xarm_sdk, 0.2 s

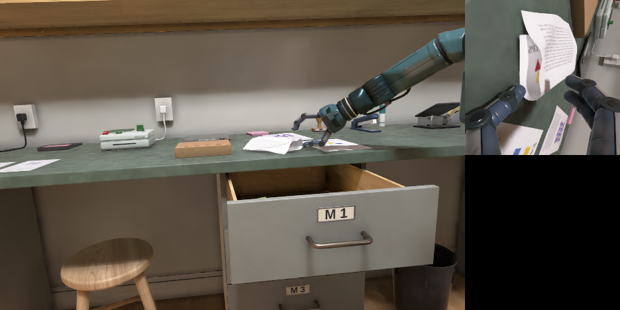R 584 263 227, 47 71 -52, 29 43 85, 42, tips 0 -26 122, 10 30 123, -10 30 123. Camera -228 532 336, 98 -8 -18, -9 -99 -5
arm.set_servo_cartesian([584.0, 263.1, 226.5, 121.3, 0.1, 146.3])
arm.set_gripper_position(334)
arm.move_thumb(0.0, -25.7, 122.1)
arm.move_index(9.7, 30.3, 123.2)
arm.move_middle(-9.7, 30.2, 123.1)

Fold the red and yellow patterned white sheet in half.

arm.set_servo_cartesian([575.4, 250.5, 232.3, 122.9, 0.2, 145.9])
arm.set_gripper_position(337)
arm.move_thumb(0.0, -26.0, 122.8)
arm.move_index(9.7, 30.6, 122.6)
arm.move_middle(-9.7, 30.4, 122.9)
